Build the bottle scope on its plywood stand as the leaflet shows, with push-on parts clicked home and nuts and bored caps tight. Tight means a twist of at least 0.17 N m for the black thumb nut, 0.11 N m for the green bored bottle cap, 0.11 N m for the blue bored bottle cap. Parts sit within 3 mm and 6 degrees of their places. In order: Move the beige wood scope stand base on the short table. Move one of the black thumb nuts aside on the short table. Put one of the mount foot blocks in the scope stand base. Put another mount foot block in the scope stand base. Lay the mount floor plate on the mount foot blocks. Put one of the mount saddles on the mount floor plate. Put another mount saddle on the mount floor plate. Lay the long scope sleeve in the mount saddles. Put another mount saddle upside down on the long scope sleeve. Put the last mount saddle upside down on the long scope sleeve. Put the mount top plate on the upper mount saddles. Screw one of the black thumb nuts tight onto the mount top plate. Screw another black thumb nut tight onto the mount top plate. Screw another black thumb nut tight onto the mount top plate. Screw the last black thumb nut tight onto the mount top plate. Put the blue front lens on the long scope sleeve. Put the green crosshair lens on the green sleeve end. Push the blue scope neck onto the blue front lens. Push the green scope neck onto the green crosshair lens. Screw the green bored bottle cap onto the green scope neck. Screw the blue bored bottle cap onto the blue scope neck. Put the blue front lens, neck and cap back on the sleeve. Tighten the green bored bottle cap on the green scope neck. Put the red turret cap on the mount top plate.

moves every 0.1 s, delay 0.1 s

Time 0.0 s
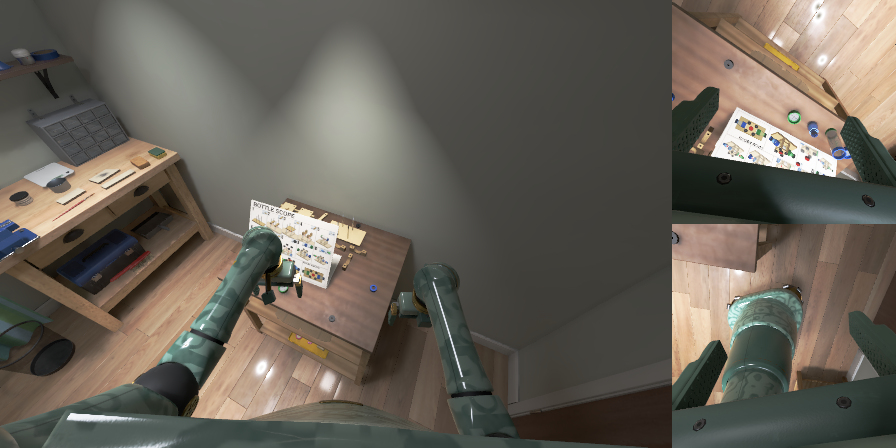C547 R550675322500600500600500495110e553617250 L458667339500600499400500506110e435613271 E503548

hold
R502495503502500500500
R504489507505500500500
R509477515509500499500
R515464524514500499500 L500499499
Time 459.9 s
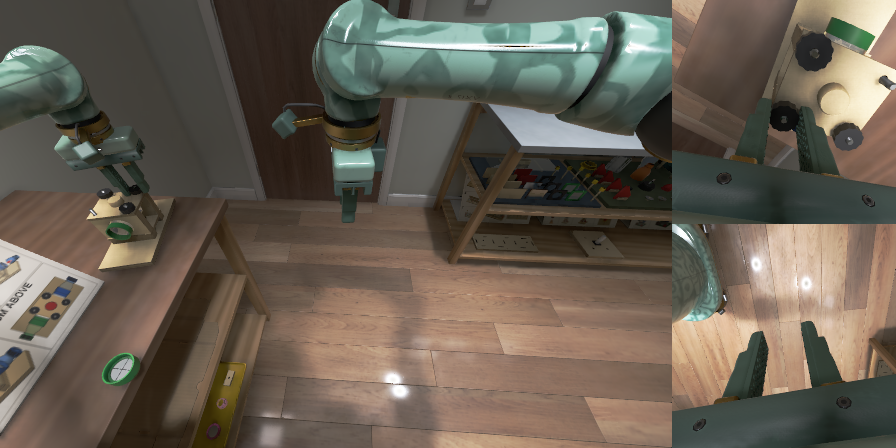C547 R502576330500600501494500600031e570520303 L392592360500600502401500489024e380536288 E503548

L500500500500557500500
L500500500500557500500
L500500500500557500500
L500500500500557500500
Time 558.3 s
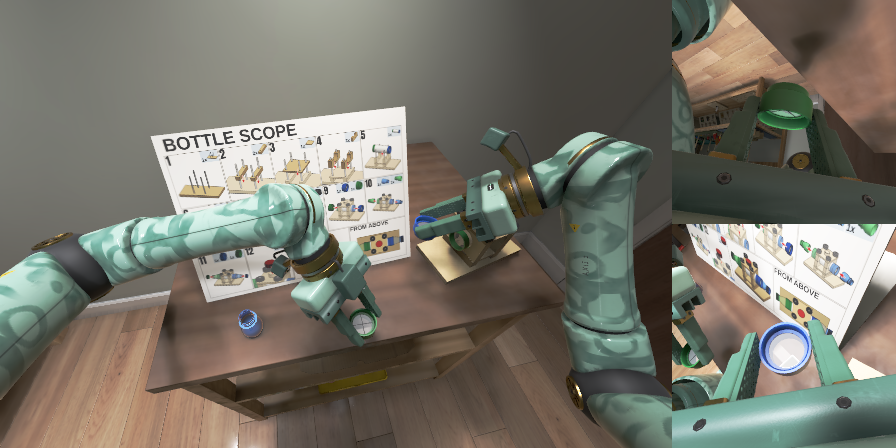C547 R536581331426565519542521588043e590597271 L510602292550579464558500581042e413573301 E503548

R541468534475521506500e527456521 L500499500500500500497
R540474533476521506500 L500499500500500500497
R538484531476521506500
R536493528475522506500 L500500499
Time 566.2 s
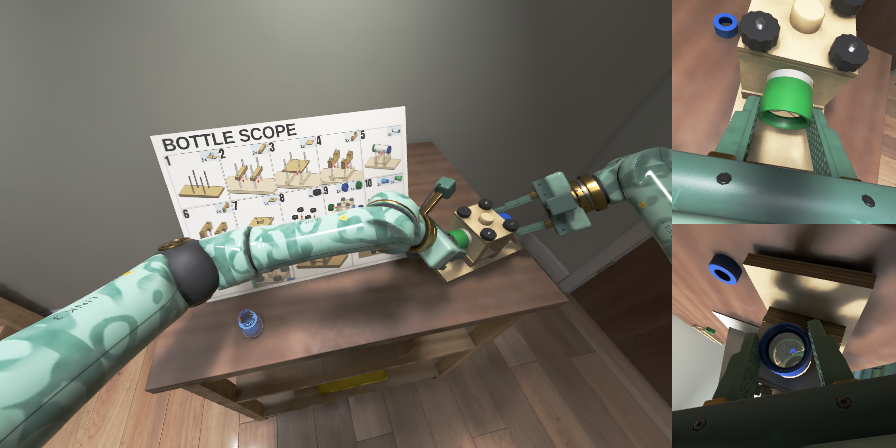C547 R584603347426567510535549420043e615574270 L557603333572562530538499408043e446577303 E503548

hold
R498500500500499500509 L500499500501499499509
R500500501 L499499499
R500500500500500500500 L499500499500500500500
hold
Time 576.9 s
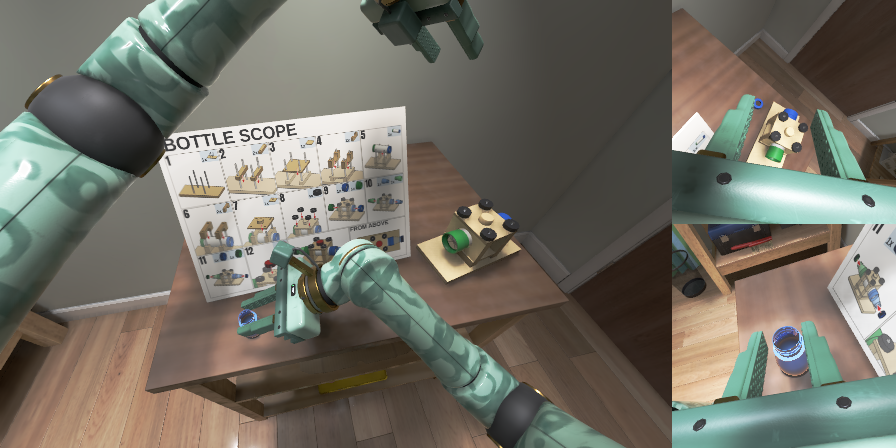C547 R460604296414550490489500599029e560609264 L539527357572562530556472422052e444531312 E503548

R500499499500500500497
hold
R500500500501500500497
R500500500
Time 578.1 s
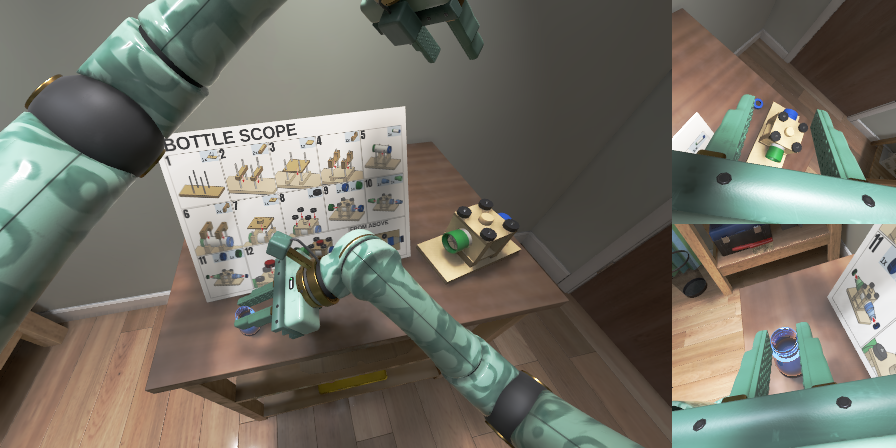C547 R460598296414550490488500599023e560607268 L539527357572562530556472422052e444531312 E503548

R500485500500500500497e496496506
R499492499500500500497e497499501
R499497499500500501497
R500499499500500501497
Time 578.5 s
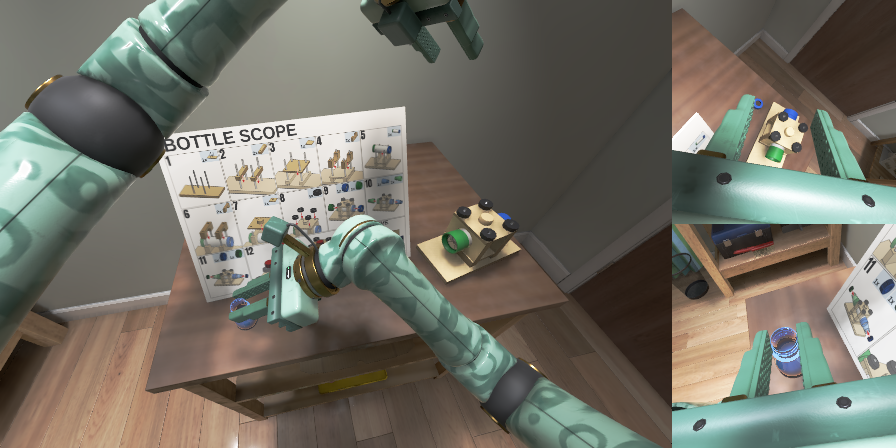C547 R460593296414550490488500599023e559605271 L539528357572562530556472422052e444531312 E503548

R500500499500500500497
R500500499500500500497
R500500500500500500497 L498500500
R500500500500500500497 L492501501497496499500
R500499500500500500497 L483502503494492497500
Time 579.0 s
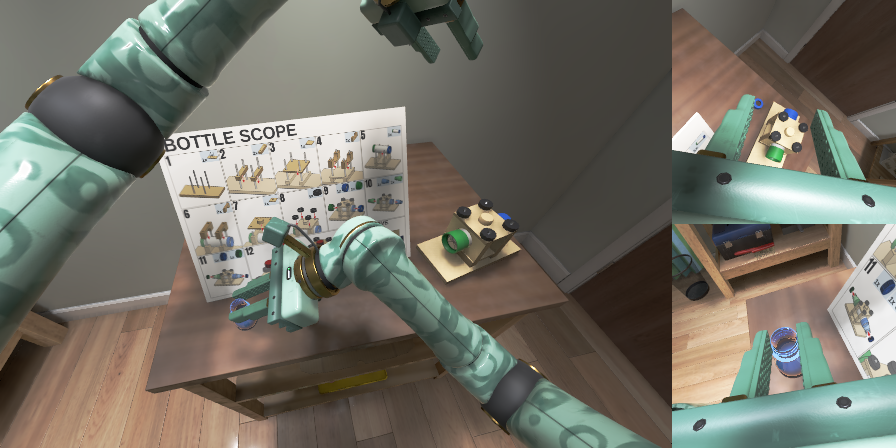C547 R460593296414550490488500599023e559605271 L538528357572562530556472422052e443531312 E503548

R500499499500500500497 L472503505491488495500
R500500499500500500497 L464504506488484494503
R499500499500500500497 L459505507486482494500
L456506508485481493497
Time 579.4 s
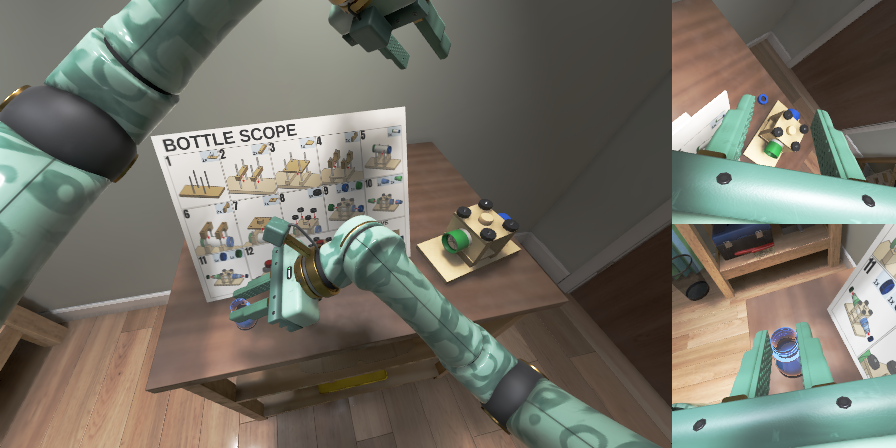C547 R460593296414550490488500599023e559605271 L527529359571561535567459438053e433533312 E503548

L455507508484480493500
R500500500500500500497 L455507508484480493500
R501500500500500500497 L455506508485480493500
L455506508485480493500
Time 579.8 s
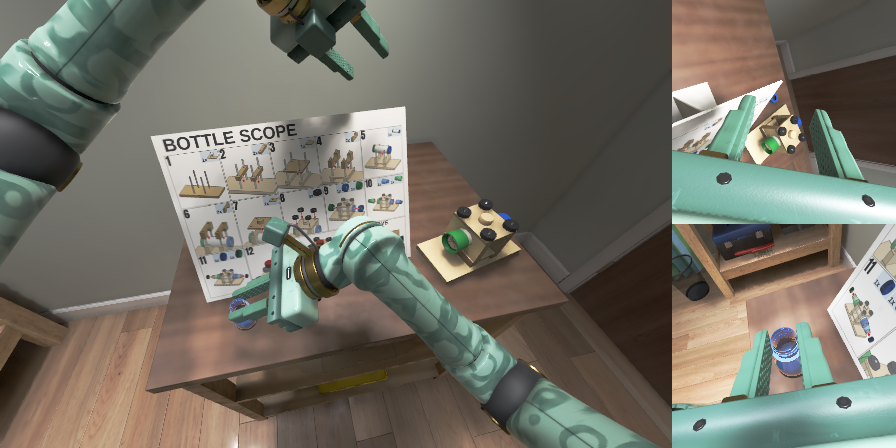C547 R460593297414550490488500599023e559605271 L505533363565563542575438477050e414536309 E503548

R500499499500500500497 L455507508484480493500
L454507508484480493500
L454507508485480494500
L455506507485480494500
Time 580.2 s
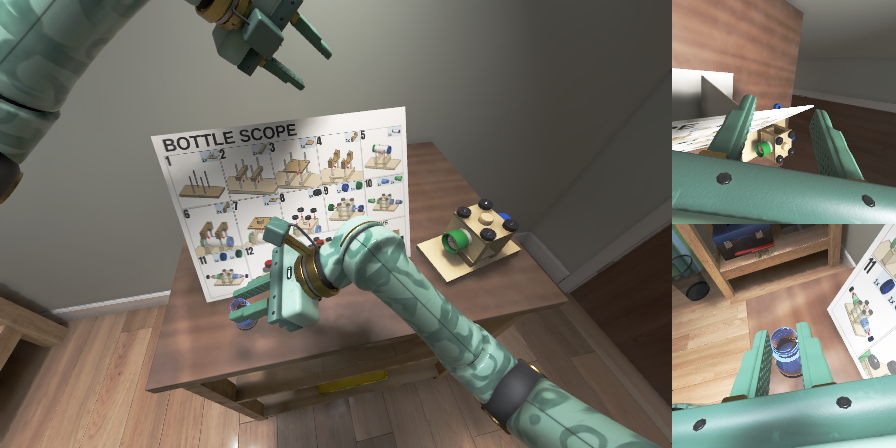C547 R460593296414550490488500599023e559605271 L485536367558567546569429515050e401536304 E503548

L455506507484480493500
L455507508484480493503
L454508508485479493500
L455507507485479493497
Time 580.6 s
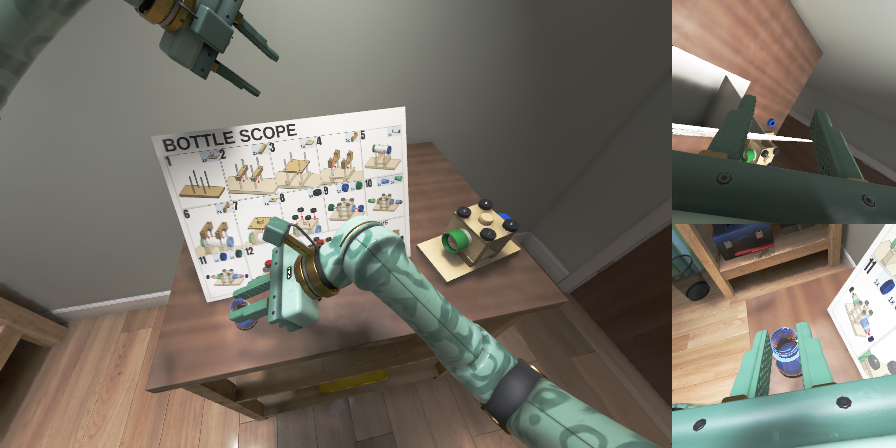C547 R460593296414550490488500599023e559605271 L465539371551572547551431551053e392535298 E503548

R500500499500500500497 L455506506485480494500
R500500500500500500497 L455507506485480494497
L456507507485480493500
R500499499 L455507507485480493500
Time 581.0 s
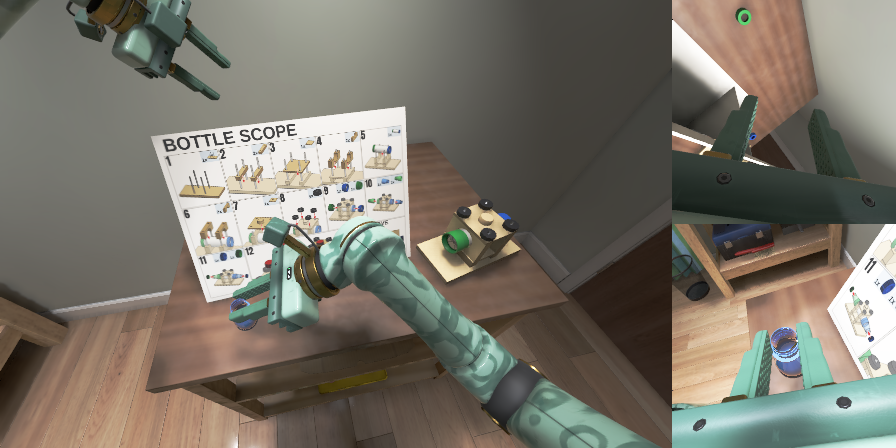C547 R460593297414550490488500599023e559605271 L445542374544578544523442578047e387533294 E503548

R500499499500500500497 L455507506485480493500
R500499499500500500497 L457507505485480493500
R500499500501500500497 L463511504485480494500
R500500500501500500497 L470517502485481494500
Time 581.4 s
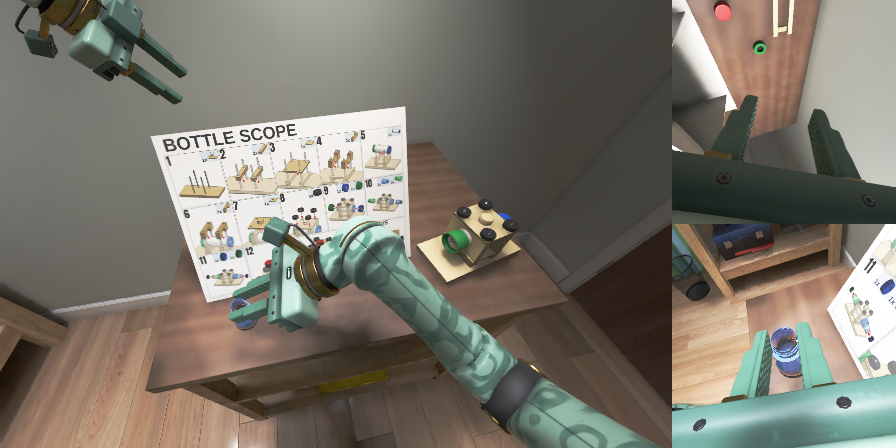C547 R460593296414550490488501599023e559605271 L428545377541582539495459591047e386532293 E503548

L480527499488484495500e495504497
L489536496490487496500e491509492
R500499499500500500497 L497541493492489496500
R501499499500500500497 L503542492493490496500
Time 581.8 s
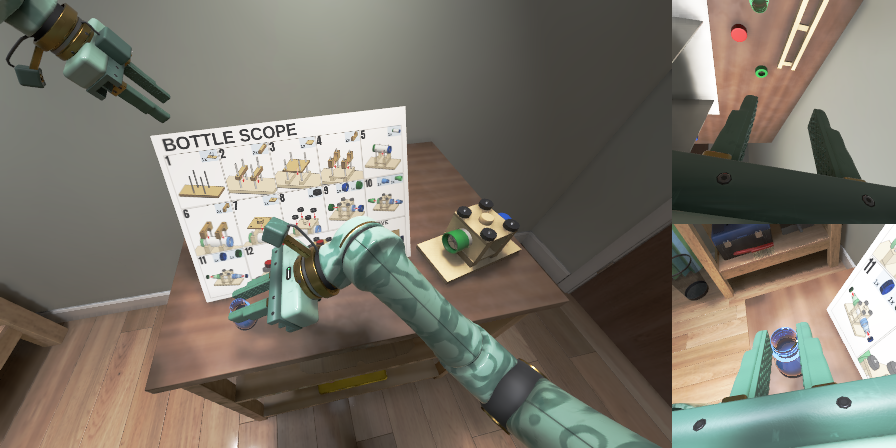C547 R460593296414550490488500599023e559605271 L418557376539586533469478593047e384533291 E503548

R501499499500500500497 L507542492493490497500
R500499500500500500497 L507542492493490497500
L507542491493491497500
R500500499 L506540491493492497500
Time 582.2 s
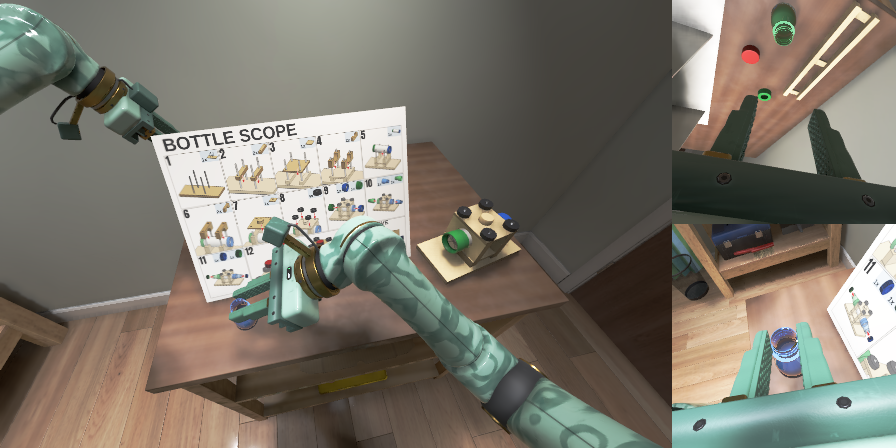C547 R460593296414550490488500599023e559605271 L420576373538587530454490588047e380541288 E503548

L505531493495493497500
L504521496497495498500
L502510498498498499500
hold
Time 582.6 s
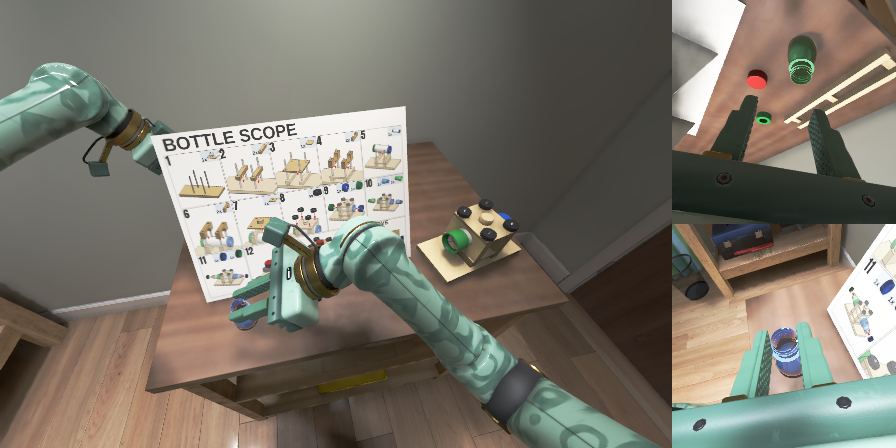C547 R460593296414550490488500599023e559605271 L422591370539588526444500583047e379547287 E503548

L500499499500500500500
hold
L500500500
L500506503
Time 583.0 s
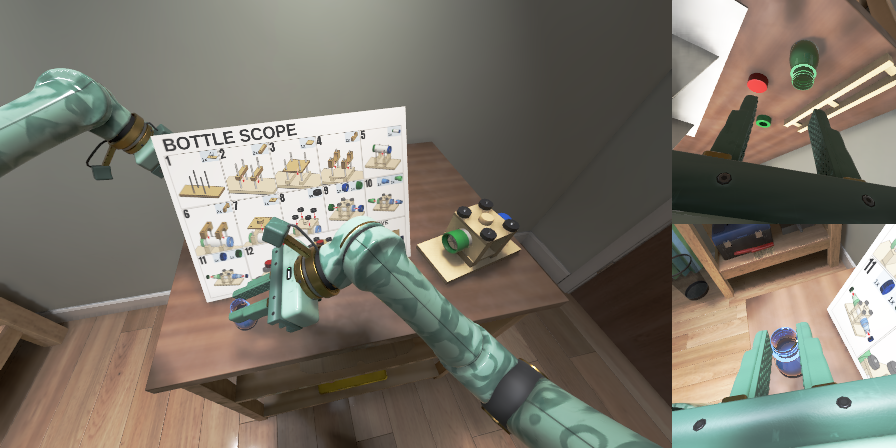C547 R460593296414550490488500599023e559605271 L422591370539588526444500583047e379547287 E503548

L499513506
L499521510
L499525512
R500499500500500500497 L502522509
